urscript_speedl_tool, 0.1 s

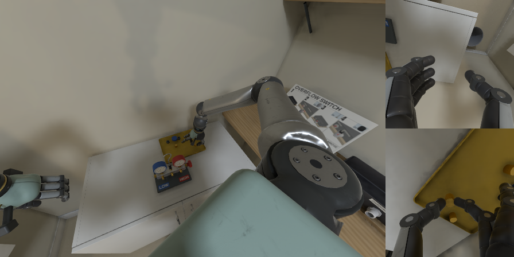R 22 703 539, -10 99 10, -94 -12 31, 12, tips 0 -16 144, 23 87 141, 0 14 146, -23 88 141. L -447 441 125, -9 98 17, -88 0 -48, 52, tips 0 36 145, 23 -34 147, 0 -34 147, -23 -34 147. Base. Head -40 46. Camera 758, 0 72 70, 100 0 0

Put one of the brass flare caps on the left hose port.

speedl(in_tool([0.042, -0.050, -0.038, -0.73, -0.46, 0.08]), a=5) # right
rq_move(255) # right
set_thumb([0.000, 0.000, 0.000]) # right
set_index([0.000, -0.037, 0.025]) # right
set_middle([0.000, 0.000, 0.000]) # right
set_ring([0.000, 0.000, 0.000]) # right
speedl(in_tool([0.002, -0.004, -0.003, 0.00, 0.00, 0.00]), a=5) # left
rq_move(149) # left
set_thumb([0.000, 0.000, 0.000]) # left
set_index([0.000, 0.000, 0.000]) # left
set_middle([0.000, 0.000, 0.000]) # left
set_ring([0.000, 0.000, 0.000]) # left
set_base([0.000, 0.000, 0.00])
set_head([0.00, 0.00])
